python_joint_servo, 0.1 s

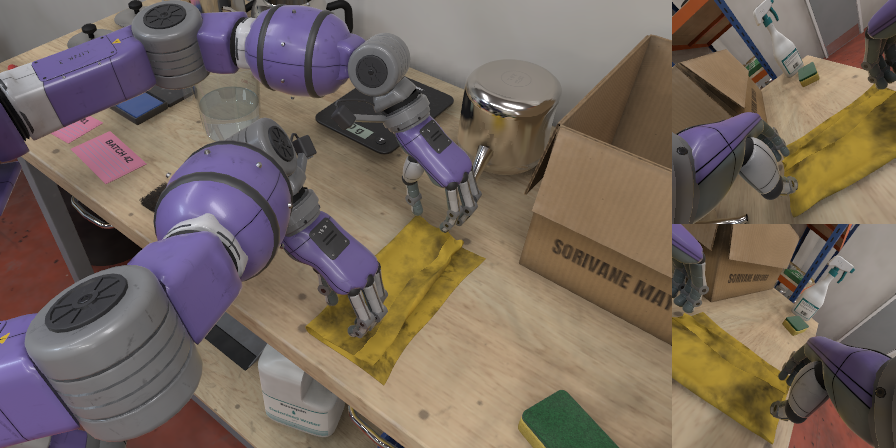R joints 141 6 -105 88 -105 96 -61, 564 17 958, 3 -1 -100, 78 -63 3, 33, tips 15 23 124, 21 71 125, 4 71 125, -13 72 121. L joints 130 35 -96 60 110 -55 -23, 696 166 959, 3 -2 -100, -73 68 -3, 33, tips 15 -23 124, 21 -71 125, 4 -71 125, -13 -71 121. Torso joints 343. Camera 515 -460 1572, 5 71 -70, 100 -8 -1
right.servo_j([2.462, 0.104, -1.840, 1.540, -1.832, 1.678, -1.069])
right.gripper.move(0.033)
right.move_thumb(0.015, 0.023, 0.124)
right.move_index(0.021, 0.071, 0.125)
right.move_middle(0.004, 0.071, 0.125)
right.move_ring(-0.013, 0.072, 0.121)
left.servo_j([2.268, 0.608, -1.681, 1.046, 1.923, -0.954, -0.395])
left.gripper.move(0.033)
left.move_thumb(0.015, -0.023, 0.124)
left.move_index(0.021, -0.071, 0.125)
left.move_middle(0.004, -0.071, 0.125)
left.move_ring(-0.013, -0.071, 0.121)
torso.move(0.343)

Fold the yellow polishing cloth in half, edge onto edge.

right.servo_j([2.448, 0.105, -1.840, 1.571, -1.823, 1.689, -1.020])
right.gripper.move(0.035)
right.move_thumb(0.015, 0.022, 0.124)
right.move_index(0.021, 0.072, 0.125)
left.servo_j([2.245, 0.614, -1.675, 1.023, 1.924, -0.960, -0.429])
left.gripper.move(0.034)
